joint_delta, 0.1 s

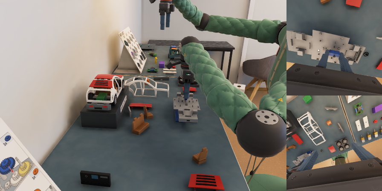R joints 92 27 -65 99 -84 115 -106, 739 -35 1188, 0 0 -100, 0 -100 0, 110. L joints 56 65 -51 134 84 -105 76, 550 307 939, 0 1 -100, 21 -98 -1, 33. Torso joints 603. Camera 418 1312 1336, 29 -88 -38, -95 -32 1

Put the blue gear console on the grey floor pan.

L500500500500501501509467
